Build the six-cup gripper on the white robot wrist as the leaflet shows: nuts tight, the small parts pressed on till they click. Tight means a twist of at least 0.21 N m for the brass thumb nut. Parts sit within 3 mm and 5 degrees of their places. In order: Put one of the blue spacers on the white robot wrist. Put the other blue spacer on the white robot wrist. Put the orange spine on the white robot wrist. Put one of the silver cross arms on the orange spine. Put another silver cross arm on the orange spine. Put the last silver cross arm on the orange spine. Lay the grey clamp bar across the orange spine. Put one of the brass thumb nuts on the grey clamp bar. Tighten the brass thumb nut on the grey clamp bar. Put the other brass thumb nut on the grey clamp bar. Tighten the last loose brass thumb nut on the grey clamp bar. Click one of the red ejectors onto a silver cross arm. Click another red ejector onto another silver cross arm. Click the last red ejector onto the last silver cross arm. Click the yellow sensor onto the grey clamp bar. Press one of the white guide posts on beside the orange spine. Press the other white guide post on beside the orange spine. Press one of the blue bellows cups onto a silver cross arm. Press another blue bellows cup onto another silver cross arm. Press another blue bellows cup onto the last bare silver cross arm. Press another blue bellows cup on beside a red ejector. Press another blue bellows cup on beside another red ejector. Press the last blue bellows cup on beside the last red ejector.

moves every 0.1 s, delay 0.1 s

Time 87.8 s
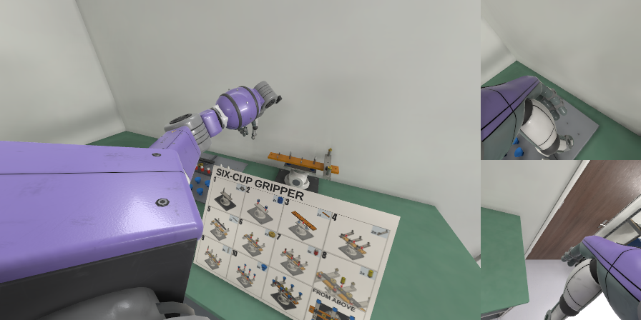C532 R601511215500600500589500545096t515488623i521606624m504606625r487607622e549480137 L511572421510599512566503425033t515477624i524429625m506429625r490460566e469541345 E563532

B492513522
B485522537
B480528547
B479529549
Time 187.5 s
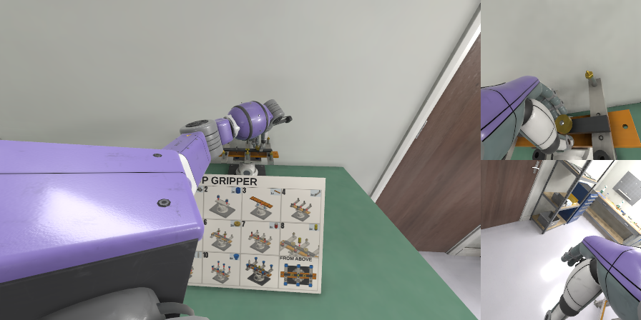C532 R616511163500600500596500529096t515488623i521606624m504606625r487607622e548507116 L523588421499600502538502408033t515477625i524429625m506429625r490460566e476545346 E563532

Lt500495500i500504500m500505500
Lt500495500i500499500m500501500
Li500499500
L500500500t501495498i499504499m500504498
Lt502483494i499511498m500511496r500499498
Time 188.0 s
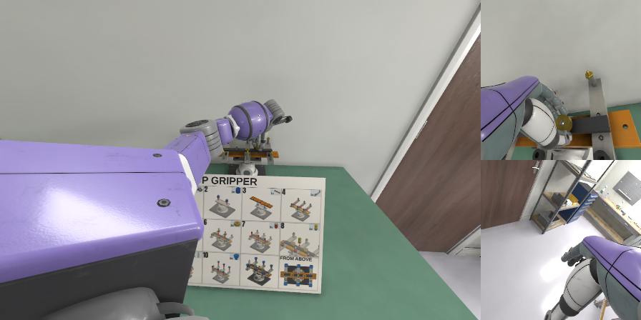C532 R616511163500600500596500529096t515488623i521606624m504606625r487607622e548507116 L522588421499600502538502408023t515470624i524432625m506433625r490460566e476545346 E563532

Lt503476491i498514496m499514494r500500497
L500499500500503500500r500500497
L500499500500509500500t502475491r500500497
L500499500500522500500i498512497m500512496r500500497
L500499500500539500500t502474490r500500497
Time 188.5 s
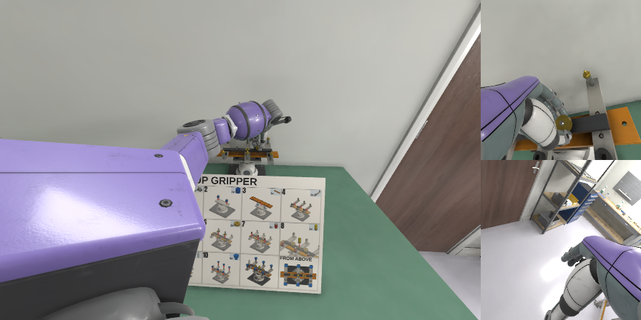C532 R616511163500600500596500529096t515488623i521606624m504606625r487607622e547507116 L522588421499600502529502404020t515469624i524434625m505435624r490460562e474545346 E563532

L500499500500549500500t503472489i498514496m501513495r500500497
L500499500500552499500t503470487i498516495m501515494r500499497
L500499501500543499500t503468486m500516493
L501499501501525499500r500499498
